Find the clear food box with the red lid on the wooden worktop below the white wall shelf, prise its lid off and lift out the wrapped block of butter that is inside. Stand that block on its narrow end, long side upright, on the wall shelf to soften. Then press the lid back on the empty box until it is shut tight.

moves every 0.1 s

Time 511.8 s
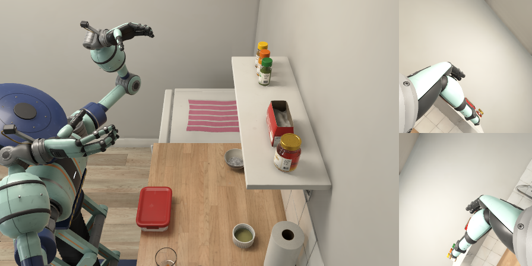C543 R435645424561483578578496438096t515488623i521606624m504606625r487607622e406697339 L448646535557496418422530445096t515512623i521394624m504394625r487393622e417729591

R498500500 L498500500
L498499500t500501499i500498499
Lt500508497i500491496m500495498r500498499
Lt499515492i500485491m500486492r500491495
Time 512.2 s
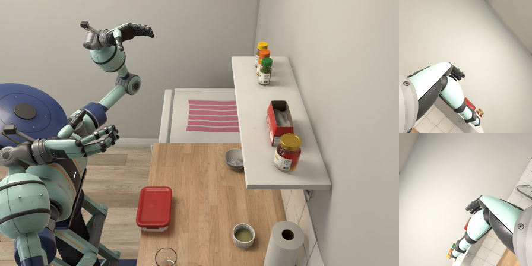C543 R435645424561483578578496438096t515488623i521606624m504606625r487607622e406697339 L448647535557496418422530445096t515516622i521391623m504391624r487392621e417729591

Lt501520487i500479486m500484489r500485490
Lt502518486i500483486m500485488r500483488
Lt500510490m500491492
Li500495495m500492493r500492494
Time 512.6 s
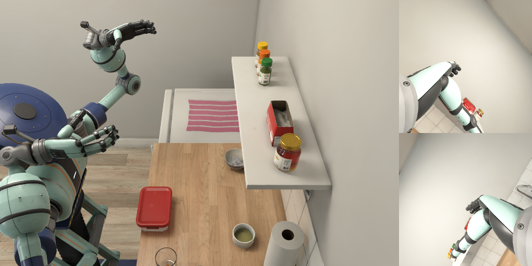C543 R435645424561483578578496438096t515488623i521606624m504606625r487607622e406697339 L448647535557496418422530445096t516535608i521372609m504375612r487375610e417729591

Lt499501498r500494495
hold
R505510502501499504500t500503501i500497501m500496500r500496500 L499511500501502501500
R516527505502497511500t500507501i500493501m500493500r500493500 L501531499503505502500
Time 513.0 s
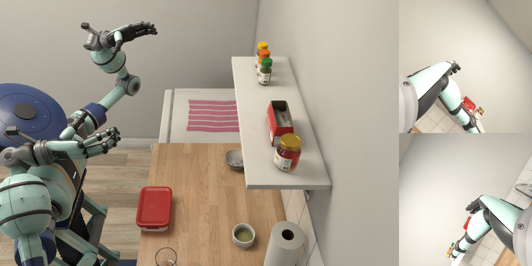C543 R437649425561485578579500439096t515489623i521604625m504604625r488604622e406697339 L448650535555498417421530447096t515536606i521370607m504370608r487369605e417731591

R524539507502496516500t500510501i500490501m500490500r500490500 L503545499504508503500
R526541507502496518500t500511500i500490500m500489500r500490500 L505548500505509504500
R525541506502496518500t500511500i500490500m500489500r500489500 L505548500505509504500e507551489
R522540506502495518500t500511500i500490500m500489500r500489500 L503548498506509504500e510552484
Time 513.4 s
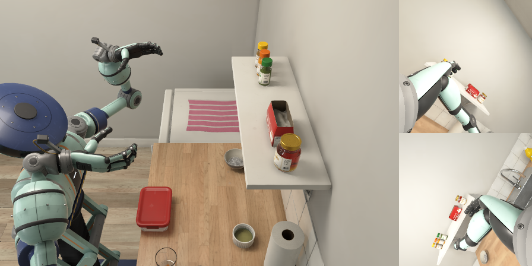C543 R447664428559496581580519443076t515501624i521592625m504592625r488593622e410704337 L450669535545505411414529458096t515536606i521370607m504370608r487369605e416750592

R520540505502495518500t500511500i500489500m500489500r500489500 L502549497506509504500e508551481
R519538505502496518500t500511500i500489500m500489500r500489500 L502548498506510505500e506549479
R517538506502496518500t500511500i500489500m500489500r500489500 L503548498506510505500
R516537506502496518500t500506500i500497500m500498500r500495500 L504548498506510505500
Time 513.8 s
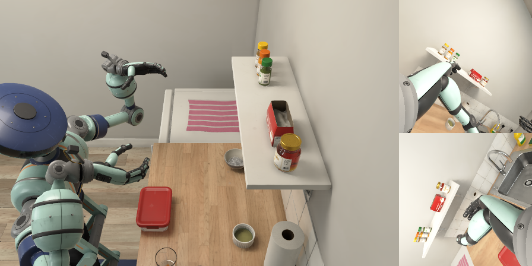C543 R457684431551510585574545450046t515516624i521577626m504577625r488578622e413711336 L451693534530516406407526474096t515536606i521370607m504370608r487369605e418770584

R515536506502496518500t501521496i500489498m500494498r500496500 L504548498506510505500
R514536505502496518500t500499500i500498500m500498500 L503548497506510505500
R513540505503497516500t500499500m500497500e508521499 L502548496504508504500e492541474
R512545506505498515500 L502549496502505504500e489544470
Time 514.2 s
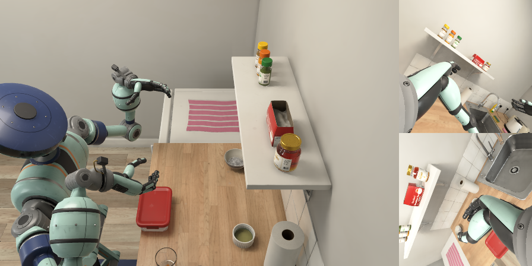C543 R464701433543519588563564456039t515520624i521574625m504575625r488575622e416718335 L452714532517523404403521488096t515536606i521370607m504370608r487369605e414788575

R510548507506499514500 L501548496500503503500e484544468
R508550508506499514500 L501549496499503503500e479542467
R505551507506500515500 L501549495499503504500e477538466
R502551507506500516500 L501548495499503504500e476533467
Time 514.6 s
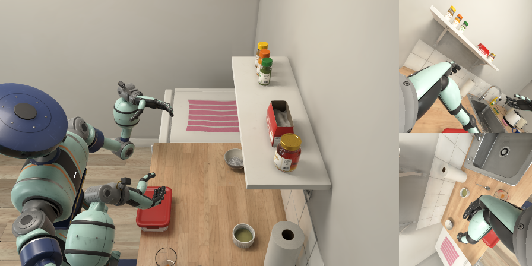C543 R467723436539520590547580463040t515520624i521574626m504575625r488575622e416728333 L453736530512522403402516492096t515536606i521370607m504370608r487369605e405806562

R498551507506499516500 L501548494499503504500e474530466
R494550507506499517500 L500549493499503504500e474526467
R491549507507500517500 L500549492499503505500e474522468
R490550507507499517500 L500549493499503505500e472517474
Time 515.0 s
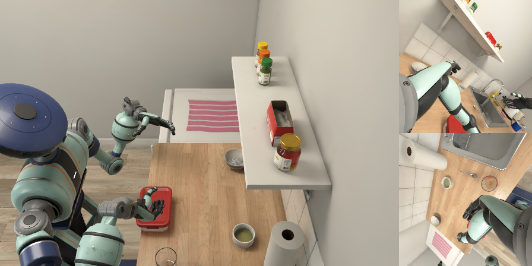C543 R465745440533519592526592471040t515520624i521574626m504575625r488575622e415738332 L454757527506520402401509496096t515536606i521370607m504370608r487369605e392818548

R490550507507499517500 L501549493499503505500e464512485
R490550507506499517500 L501549492499503505500e464509491
R490550507506500516500 L500549491499503504500e465505496
R490549506506500515500 L500548491498503504500e467501503
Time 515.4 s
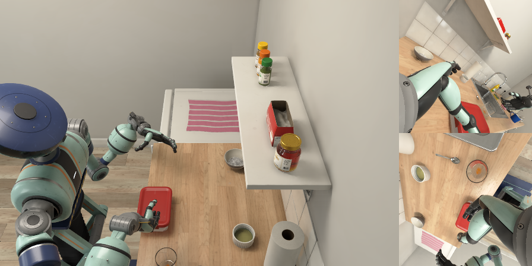C543 R462764442528518594505598479040t515520624i521574626m504575625r488575622e412747331 L454775524501519402400504500096t515536606i521370607m504370608r487369605e374822542

R490545505504500511500 L500546491499502504500e473499503
R490540504 L499541492500501502500e483500498
R490539504 L499537491e485499500
R490538504500500500500 L499536491e487498503
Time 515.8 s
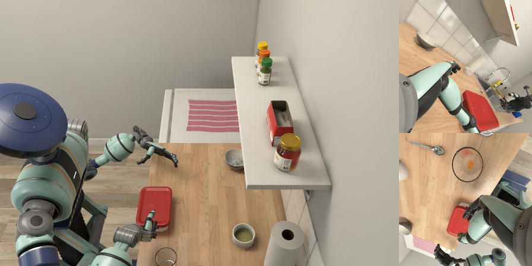C543 R458784444526517595495598483040t515520624i521574626m504575625r488575622e410755330 L455795519498517402400500502096t515536606i521370607m504370608r487369605e361822541

R490537504 L498536491e488497506
R490537503 L498535491e494499500
R492528502 L498526493
R496513501 L499511496
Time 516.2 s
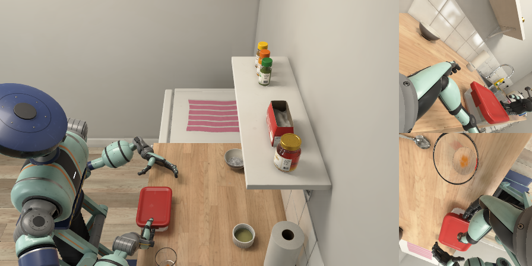C543 R456798445526517595495599483040t515520624i521574626m504575625r488575622e407762331 L454808516498517402400500502096t515536606i521370607m504370608r487369605e354821540

hold
L499499501
hold
hold
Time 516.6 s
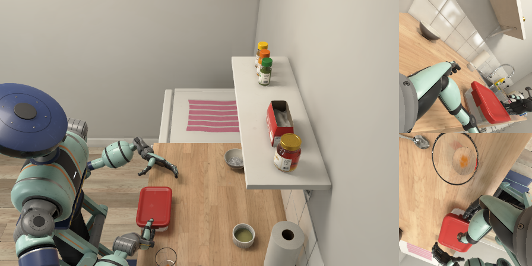C543 R456798445526517595495598483040t515520624i521574626m504575625r488575622e407762331 L454808516498518402400500502096t515536606i521370607m504370608r487369605e354821540

hold
R497498501 L498498500
hold
hold
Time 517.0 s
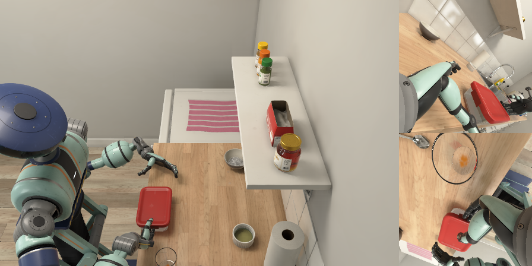C543 R455798446526517595495598483040t515520624i521574626m504575625r488575622e407762331 L454808516498518402400500502096t515536606i521370607m504370608r487369605e353821540

R499500501499500500500t500499500i500501500m500501500r500501500 L498500499
R501505504493499502500t500495500i500504500m500504500r500504500 L498505490e505500504
R504511507487499503500t500494500i500506500m500506500r500506500 L499510481e501499504
R506513509484499504500 L499512477e501500499
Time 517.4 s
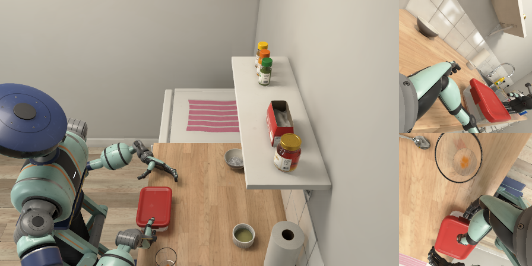C543 R456800447525527593493596474047t515516624i521578626m504578625r488579622e413763334 L454810512498518402400500502096t515536606i521370607m504370608r487369605e351821541

R506513510483499505500r500502500 L499512476500499500500e502501498
R504511510485500504500 L499509476e503500502
R503509510487500503500 L498505477e505501502
R502504511 L498502478e507501503
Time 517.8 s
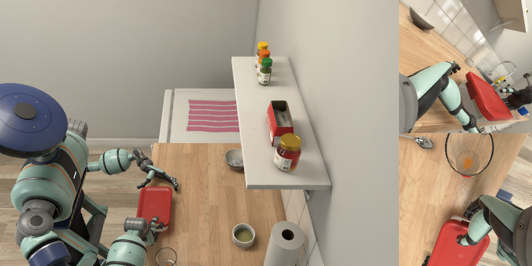C543 R459806451522548585489588454052t515514624i521580626m504581625r488581622e426764345 L454814502499518402400500501096t515536606i521370607m504370608r487369605e348820540

R499502512497500501500 L498501478e508501506
R499500510 L498500478e509502502
R499499508 L498500480
R499499505 L498500487
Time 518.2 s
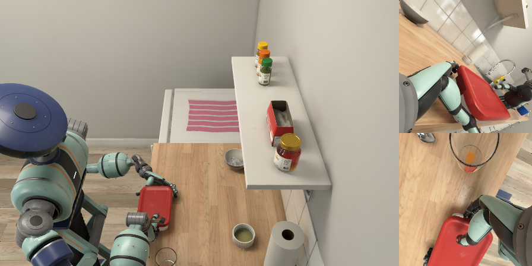C543 R459807455521550584488586451052t515514624i521580626m504581625r488581622e430765350 L454815492499518402400500501096t515536606i521370607m504370608r487369605e347820540

hold
hold
hold
hold
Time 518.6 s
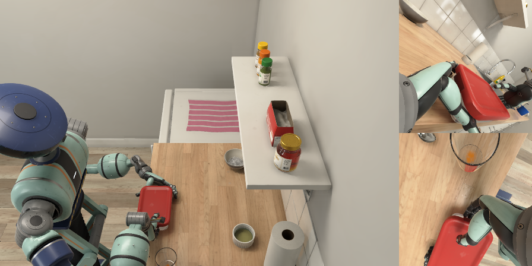C543 R459807455521550584488586451052t515514624i521580626m504581625r488581622e430765350 L454815491499518402400500501096t515536606i521370607m504370608r487369605e347820540

hold
Rm500499501 L499500500
hold
R498500501m500499500
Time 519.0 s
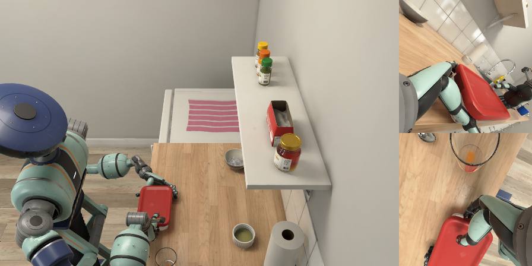C543 R459807455521550584488587451052t515514624i521580626m504581626r488581622e430765350 L454815491499518402400500501096t515536606i521370607m504370608r487369605e347820539

hold
hold
L499499503t500499502i500502502m500501502r500502502
L499499505t500495505i500505505m500505505r500506505
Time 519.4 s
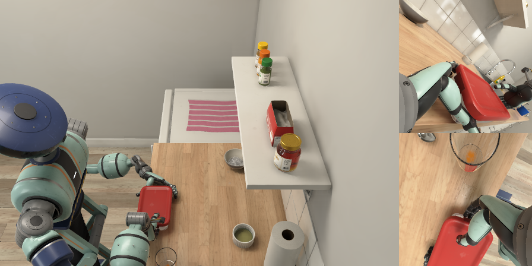C543 R459807455521550584488587451052t515514624i521580626m504580625r488581622e430765350 L454815492499518402400500501096t515536607i521371608m504370609r487370606e347820540

L499499504t500492507i500508507m500508507r500509507
R498498501 Lt500489508i500510508m500511508r500511508
R499496501 Lt500490507i500511508m500511508r500511508
R499494500 Lt500492505i500511508m500511508r500510507
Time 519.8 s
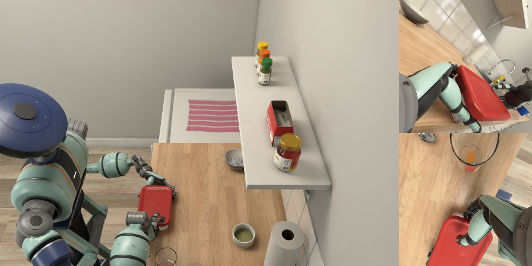C543 R459806455521550584488586451052t515514624i521580626m504581625r488581622e431765350 L455815492499518402400500501096t515525616i521381616m504381617r487381614e348820540

R499493500 Li500507504m500504503r500504503
R498493500 Lt500505497m500502501r500504503
R498493501 Lt500502498i500506502m500500499r500504503
R499494500m500498500 Lt500499500i500507503m500503501r500505503
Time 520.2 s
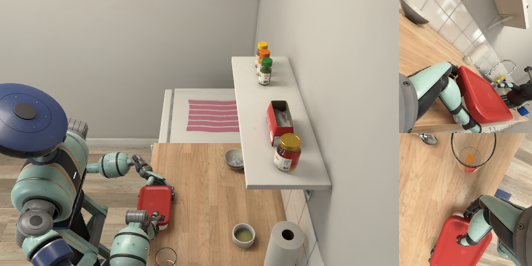C543 R459804455521550584488586451053t515514624i521581626m504582625r487582622e431764350 L455815493499518402400500501096t515525615i520387620m504387621r487389620e348820540

R499495500 Lt500494503i500508504m500504502r500506502
Rm500497500r500498499 Lt500494503i501508504m500504502
Ri500499500r500497499 Lt500492503i501510504m500505502r500504501
Lt500491503i501513505m500505502r500504501
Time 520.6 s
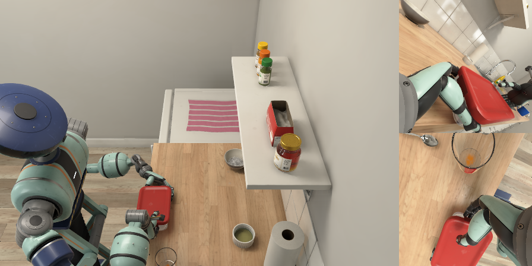C543 R459803455521550584488586451053t515514624i521580626m504582626r487582621e431763350 L455815493499518402400500501096t515522618i520388621m504391623r487393621e347820540

Lt501492503i500510504m500504501r500503501
Rm499496500 L498499499t499498501i500503501m500501500r500501500
Lt499501499i500500499m500499499r500499500
Rm500495499 Lt499502499m500498499
